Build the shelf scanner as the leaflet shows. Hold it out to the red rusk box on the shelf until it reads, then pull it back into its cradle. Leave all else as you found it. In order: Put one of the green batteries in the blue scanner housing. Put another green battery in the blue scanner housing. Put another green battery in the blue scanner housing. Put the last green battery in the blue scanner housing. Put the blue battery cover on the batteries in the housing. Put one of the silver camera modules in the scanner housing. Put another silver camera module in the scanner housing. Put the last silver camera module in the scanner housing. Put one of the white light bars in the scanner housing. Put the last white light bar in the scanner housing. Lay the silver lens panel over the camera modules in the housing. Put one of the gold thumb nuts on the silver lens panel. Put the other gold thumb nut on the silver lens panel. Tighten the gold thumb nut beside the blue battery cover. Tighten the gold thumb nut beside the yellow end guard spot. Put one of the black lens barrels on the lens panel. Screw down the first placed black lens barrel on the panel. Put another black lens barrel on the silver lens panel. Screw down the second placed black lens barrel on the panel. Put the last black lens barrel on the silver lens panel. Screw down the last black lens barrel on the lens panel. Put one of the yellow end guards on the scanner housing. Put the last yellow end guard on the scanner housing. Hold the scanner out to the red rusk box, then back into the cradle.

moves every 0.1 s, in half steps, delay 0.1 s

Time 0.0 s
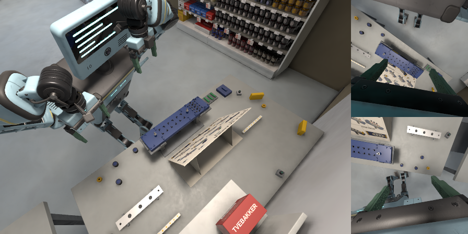C556 R419623326500600500454500411110e345584308 L463610395499600500547500588110e483592459

hold
R500494500 L498494501
R498478501e495478507 L498478501e493478504
R497460502499500498500e492458514 L498460501499500498500e491460505
R498450501e492450514 L497450502e490452503
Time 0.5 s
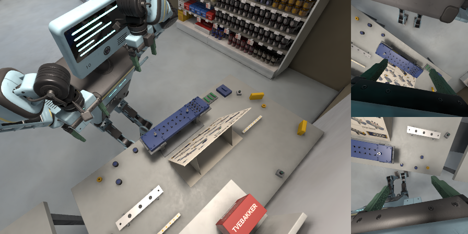C556 R419620326501600500453500411110e345583309 L463606396499600500547500588110e483590459

R500452500e497452511 L498452501e491456501
R502458499e500454507 L502458499e493458500
R503472498e499456503 L503472498e498464504
R503492498501500502500e502474499 L505492497501500502500e504482502
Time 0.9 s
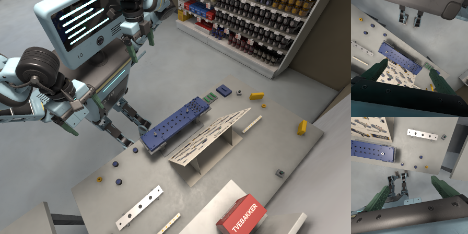C556 R418610326501600499454500411110e344572311 L462596396500600500547500588110e480580460

hold
hold
hold
hold
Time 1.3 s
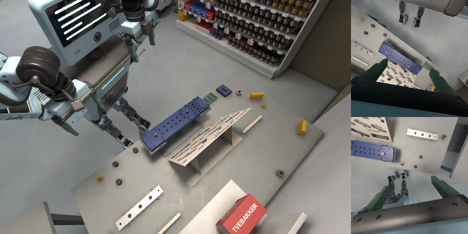C556 R419610325500600500453500411110e344569311 L463596395499600500547500588110e481578460

hold
L502500499
L504502495497500499500
L507504492495500499500
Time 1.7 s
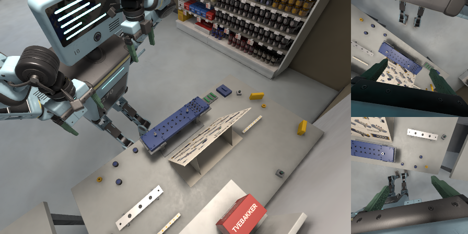C556 R419610326500600500454500411110e344569311 L463596395499600500547500588110e481578460

L509504488492500498500
L512506481489500497500
L518506476486500496500e503502510
L524508473483500494500
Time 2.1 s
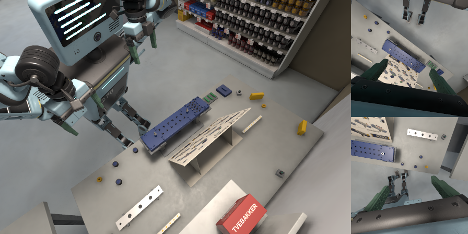C556 R419610326500600500454500411110e344569311 L465597392501600493547506588110e482579461

L526506469480502493500
L530506464477504492500e510510513
L535506461475502489500e509508516
L541504458471504486500e512510516
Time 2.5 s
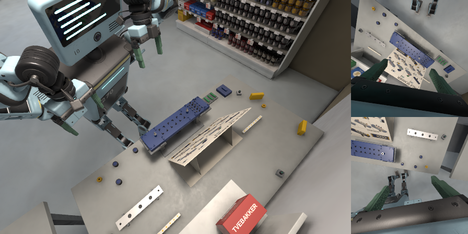C556 R419610326500600500454500411110e344569311 L472599385506597478549517586110e484581463

L544502456470506485500e513514518
L549498456469506483500e513514518
L552492454467508479500e514516520
L552488454465510476500e515516522
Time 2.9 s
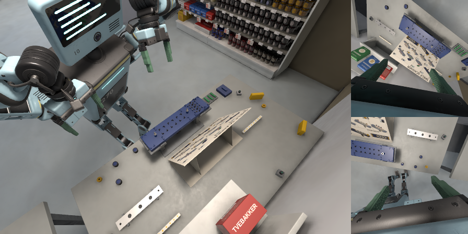C556 R419610326500600500454500411110e344569311 L482599375516589457555529579110e486583466

L553486456464512474500e515520522
L554478457464514470500e514520524
L553474460464516465500e514520524
L546468464465518463500e513520527
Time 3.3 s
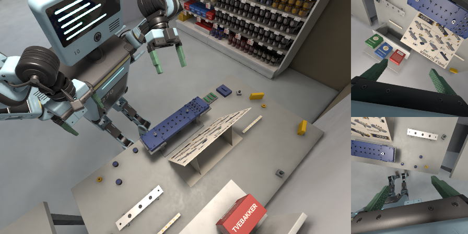C556 R419610326500600500454500411110e344569311 L494595365528569434568534564110e489587471

L542464469465518460500e513522527
L535462473466520457500e513524527
L525460479466524453500e514526529
L514460485468526449500e512526530
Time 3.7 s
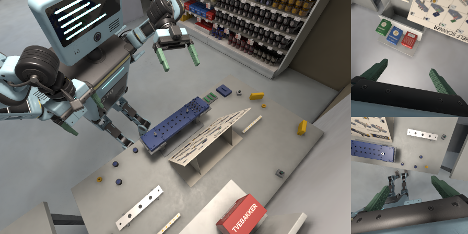C556 R419610326500600500454500411110e344569311 L502588359534540415586524545110e492592476

L503458494469526446500e511526531
L496450500470526439500e509526532
L487438510469526430500e506522531
L479428519470524420500e505520532
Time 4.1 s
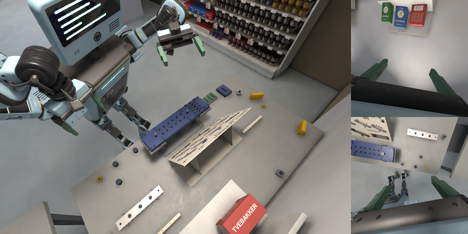C556 R419610326500600500454500411110e344569311 L503578358525506403596491525110e494597483

L469428530471522413500e504518530
L456442537472522410500e502518531
L448460542475520408500
L442482543478520406500
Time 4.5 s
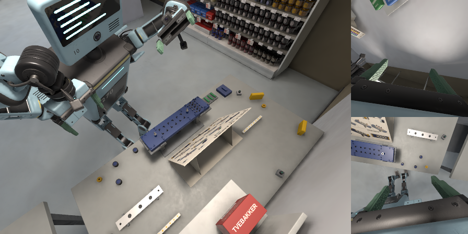C556 R419610326500600500454500411110e344569311 L495564364502476403575436518110e495601490

L438502545482520404500
L437526548486520407500
L441546550490520406500e497516527
L450564549493520407500e497518527
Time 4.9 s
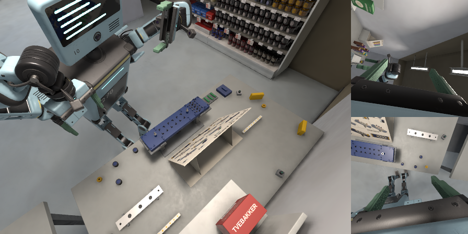C556 R419610326500600500454500411110e344569311 L482566374469475408517404521110e494604496

L461582548497520410500e497518527
L473594550500520412500e496516525
L486604552505522416500e494514526
L499612554510522421500e493514525
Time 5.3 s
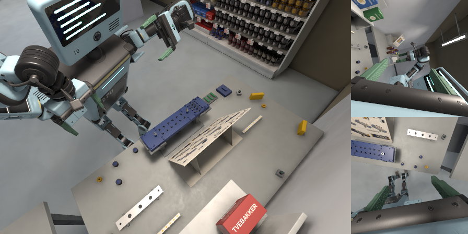C556 R419609326501600500454500411110e344569311 L474584385447503415456414524110e493608503

L512612558513522423500e494514522
L524612562517522426500e494514522
L535608565521522432500
L543602570524522438500
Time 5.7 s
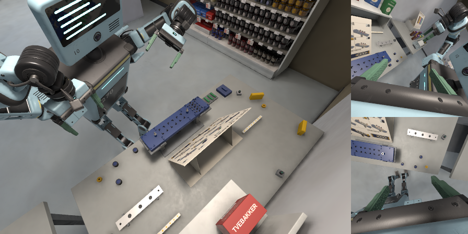C556 R419609326501600500454500411110e344569311 L477609398447542426419448528110e492612508

L549594573527520443500
L554584575529518446500
L555576577530518453500e495512515
L555566577532516459500e496516514
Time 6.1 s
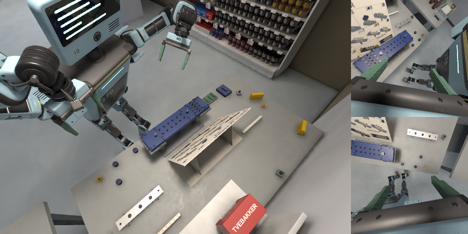C556 R419610326500600500454500411110e344569311 L488629414463575445408478533110e490614514

L554556578532514463500
L550544575529514467500
L546536573530512471500
L543528567530508476500
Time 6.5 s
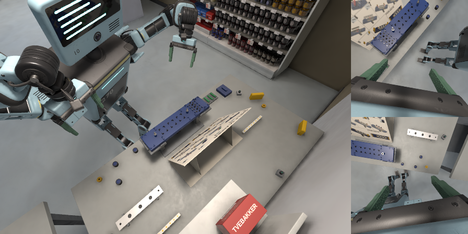C556 R419610326500600500454500411110e344569311 L498639429478591465409493540110e488616517

L539522563527506480500
L533518557524506482500
L527514551522504485500
L523508544519504489500
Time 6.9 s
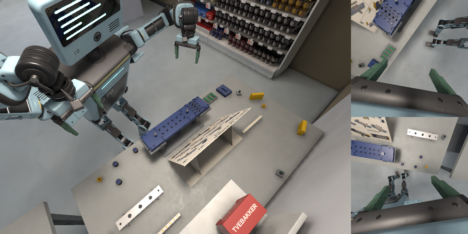C556 R419610326500600500454500411110e344569311 L507645445493599487411500545110e487617520

L519506537516504491500
L513504531512502493500
L509502525510500494500
L506500515507500496500
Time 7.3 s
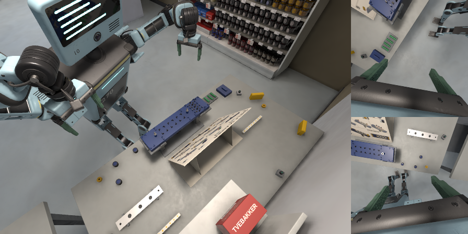C556 R419610326500600500454500411110e344569311 L511647453499600498412500547110e486618521

hold
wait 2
L500500500
R502500499499500498500
R504500495500500496500
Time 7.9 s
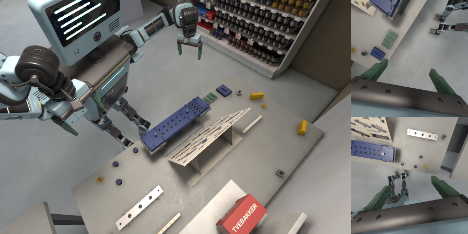C556 R419610326500600500454500411110e344569311 L511647454500600500412500547110e486618521

R509500492499500494500
R512502489498500492500
R515502487497500488500e491502501
R520502482498500485500e487504501
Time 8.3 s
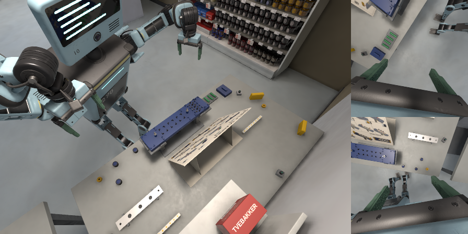C556 R420610324504600499454501411110e344569310 L511647454500600500412500547110e486618521

R522500478497500483500e487506498
R525500474495500480500e485508495
R527498471493498476500e483510494 Le503506498
R532496468492498474500e483510494
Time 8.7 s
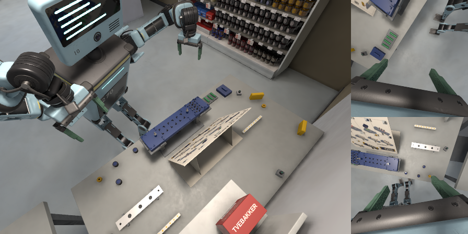C556 R425610319518598496454505411110e341571310 L511647454500600500412500547110e486618521

R535492464491498473500e483512494 L500502500
R535488461490498471500e480514493
R536486458489496469500e477516492
R535482457487494466500e477516492
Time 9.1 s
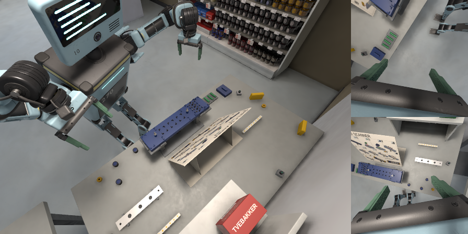C556 R433608312537592491457508410110e337573309 L511647454500600500412500547110e486619521

R536478454486494464500e474518492
R536474454484494463500e476520491
R536470454483492462500e476522491
R532464456480490461500e474524492
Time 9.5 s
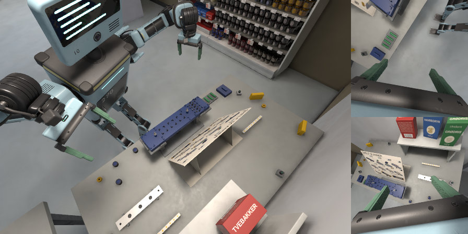C556 R441604302560578484464509407110e332577307 L511647454500600500412500547110e486619521

R529458458477490460500e475524489
R526456462476488458500e475526489
R524452465474486459500e475528489
R518450471472486459500e477530488
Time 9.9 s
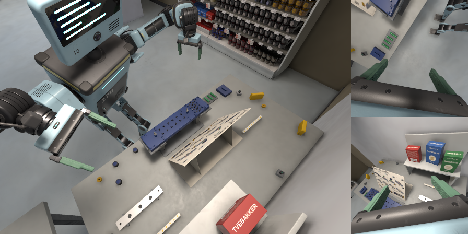C556 R447595293582554480474503404110e327582304 L511647454500600500412500547110e486619521

R513446479471484457500e477532488
R508446486469482458500e479534487
R503448494467482459500e481534488
R496448505466480457500e481534488
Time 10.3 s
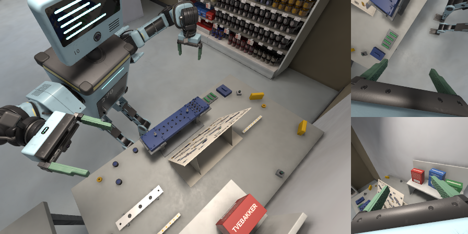C556 R450583288596521483485488402110e323589302 L511647454500600500412500547110e486619521

R490450515465478455500e483536487
R482450522462478455500e485540486
R469452522458480455500e485546486
R457454518452484456500e482552485
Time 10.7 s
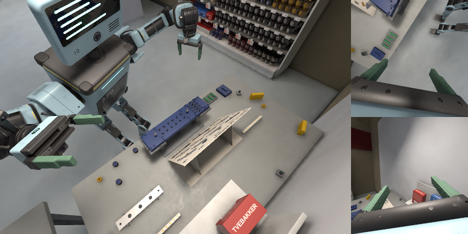C556 R448572291599486497493466406110e319597299 L511647454500600500412500547110e486619521

R451462514451488459500e486554483
R452474516451490463500e490554483
R457488525449490467500e496556481
R463502535449488472500e502550483
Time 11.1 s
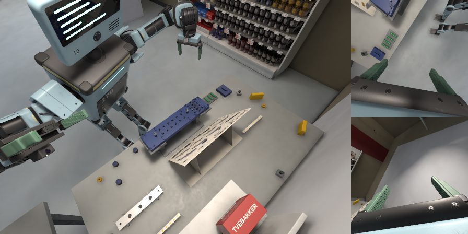C556 R438564295590459517486437424110e316608296 L511647454500600500412500547110e486619521

R468516544448486474500e508550482
R472528548447484475500e511550480
R477540552446482478500e516546479
R482552557445480481500e521536481
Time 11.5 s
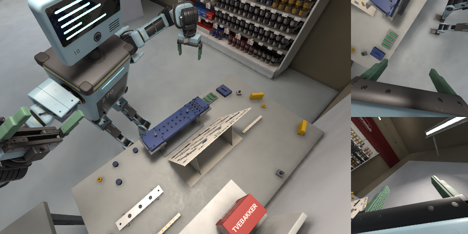C556 R431567304578454544477415452110e317619292 L511647454500600500412500547110e486619521

R487564558445478485500e527534480
R491574556445478488500e529534479
R493580552444478491500e530530480
R496586549445478492500e533524481
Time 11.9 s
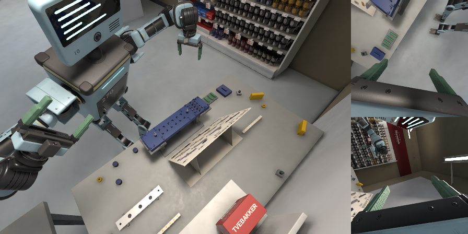C556 R427581316564469571471405485110e322627288 L511647454500600500412500547110e486619521

R499592542444478495500e536522482
R499596535443478498500e538518483
R501596525443478501500
R503596517444478502500
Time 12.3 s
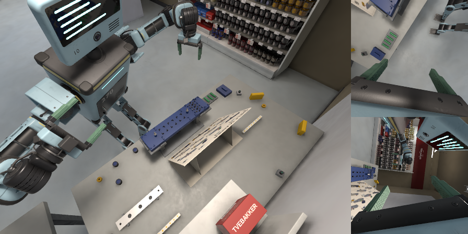C556 R427601325550501587466408520110e329631284 L511647454500600500412500547110e486619521

R504594507445480504500
R503590498446482506500e539502487
R501584490447482508500e529478490
R501576481447482508500e527468494 Le499498498
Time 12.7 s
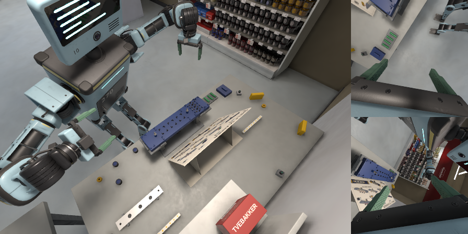C556 R427619327538533586463420547110e339635281 L511647454500600500412500547110e486619521

R501570474448484509500e528476493
R502564467450488510500e530484492
R501556462453490511500e528486493
R501544458456490511500e528484493
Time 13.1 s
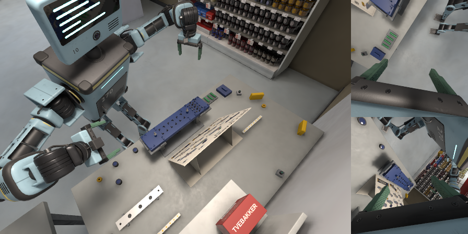C556 R428637321523570568460443572110e345630279 L511647454500600500412500547110e486619521

R500534456458492511500e530484496
R500528456460494511500e526484497
R500522456462496510500e522482499 Le498498501
R499516459464496509500e523480500
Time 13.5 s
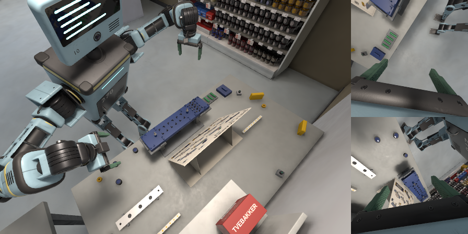C556 R428645312513589543459465584110e350626279 L511647454500600500412500547110e486619521

R498510460467496510500e519482501
R499504462470498508500e517480502
R498504464474500508500
R499500470478500506500
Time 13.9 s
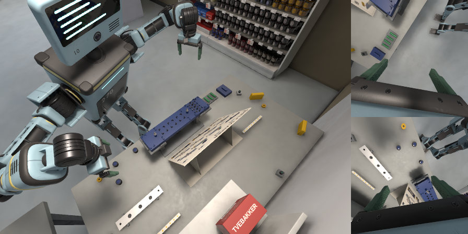C556 R428647303506598520459484590110e354622279 L511647454500600500412500547110e486619521

R499496475481500506500
R497496479482500505500
R499498482486500504500
R499498487490500503500e501488502
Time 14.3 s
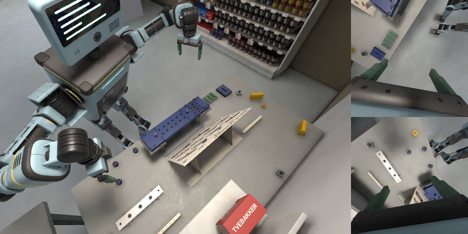C556 R427647297502600505460496591110e357621279 L511647454500600500412500547110e486619521

R499498491495500503500
hold
hold
hold
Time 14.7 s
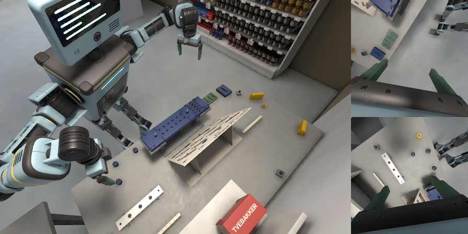C556 R427647295500600500460500591110e357619279 L511647454500600500412500547110e486619521

B501502498
B504506491
B507512480
B511519470
B515525463
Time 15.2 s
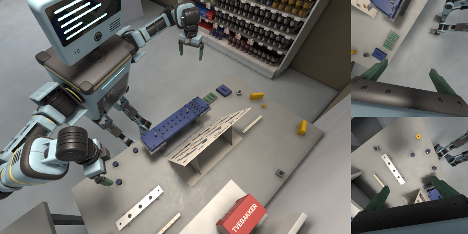C556 R426647295500600500462500593110e356619281 L514646451500600500413500549110e491619520

B518529456
B520531451
B521532448
B521533448
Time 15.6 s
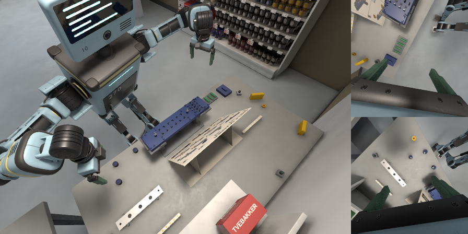C556 R421647297500600500474500597110e350619292 L529647441500600500420500560110e515619511

B520532450
B518530454
B516526459
B513521466
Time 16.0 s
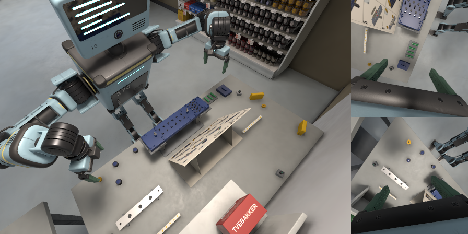C556 R416647299500600500489500599110e344619305 L545647425500600500430500572110e541619497

B510515475
B506509485
hold
hold
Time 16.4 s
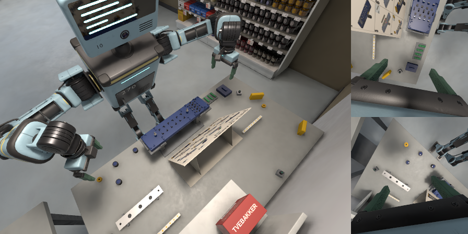C556 R414647300500600500497500600110e342619312 L552647415500600500436500577110e554619487

L496510522500500500460 B500500500
L496528545500500500460
L500560556500500500463
L498588554
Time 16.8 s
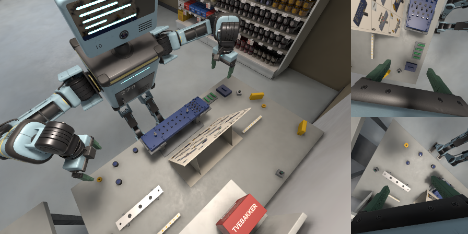C556 R413647300500600500498500600110e342619312 L551650420500600500436500577089e553621492

L496602550500498500500
L496606548
L497606543
L498608542
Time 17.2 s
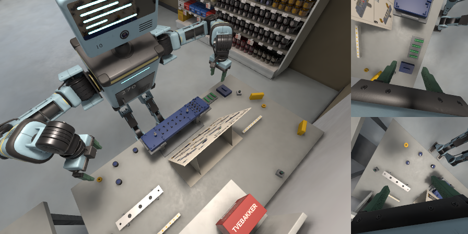C556 R413647300500600500498500600110e342619312 L550671431500600500435500576066e548630506

L497608540
L496604538
L498596532
L499584524
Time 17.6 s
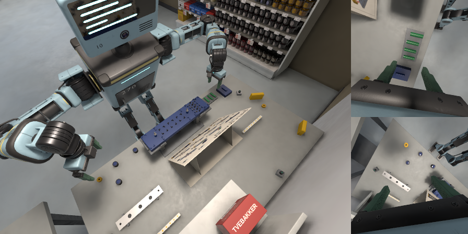C556 R413647300500600500498500600110e342619312 L550694440500600500435500576066e542634516

L499564514
L501542506
L500518500
hold
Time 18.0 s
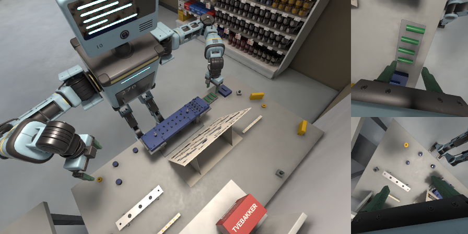C556 R413647300500600500498500600110e342619312 L550708443500600500435500576066e541635517

L500500500
hold
E500502
E501519
E503547
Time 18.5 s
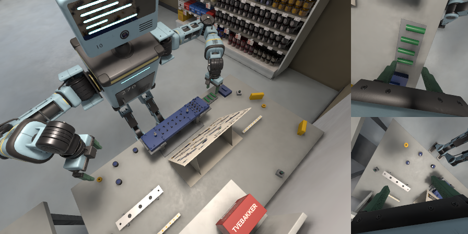C556 R413647300500600500498500600110e342619312 L550709443500600500435500576066e541635517

E505574
E506585
E506574
E504547
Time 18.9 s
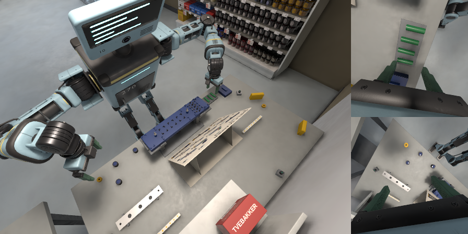C556 R413647300500600500498500600110e342619312 L550709443500600500435500576066e541635517

hold
hold
hold
hold
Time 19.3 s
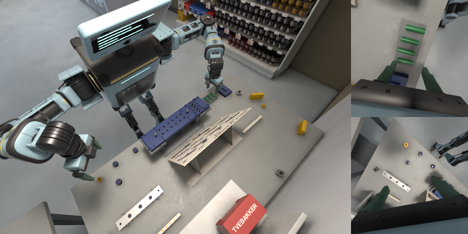C556 R413647300500600500498500600110e342619312 L550709443500600500435500576066e541635517

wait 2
L509520492
L518540484500502500500
L514542486
L505532494
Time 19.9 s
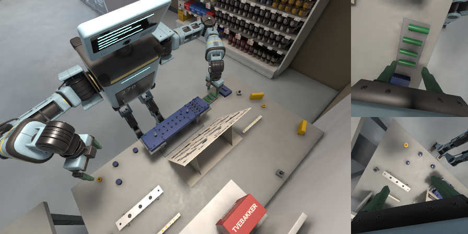C556 R413647300500600500498500600110e342619312 L552713442500600500436500577066e543636515

L500516500
hold
L500500500
hold
